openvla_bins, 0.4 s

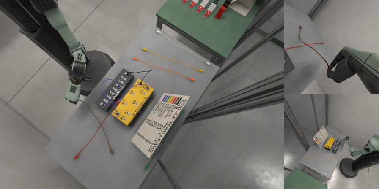R -439 34 1150, -28 33 90, -26 88 -40, 0, tips 20 43 148, 22 70 150, 8 55 75, -14 52 67. Base. Camera 1289, 0 -22 -98

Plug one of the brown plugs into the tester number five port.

127 128 128 128 128 128 0 128 128 128 128 128 128 128 128 128 128 128 128 118 128 134
